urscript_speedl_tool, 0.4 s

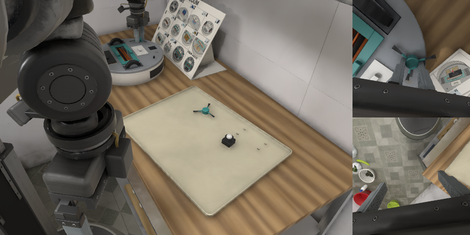R -97 333 218, 0 100 0, 16 0 99, 110. L -173 583 1276, 0 100 0, 56 0 83, 25. Base. Camera 668, 0 64 76, 100 0 0

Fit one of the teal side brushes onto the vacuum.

speedl(in_tool([0.000, 0.000, 0.000, 0.00, 0.00, 0.00]), a=5) # right
rq_move(0) # right
speedl(in_tool([0.002, -0.001, -0.015, 0.00, 0.00, 0.00]), a=5) # left
rq_move(255) # left
set_base([0.000, 0.000, 0.000])
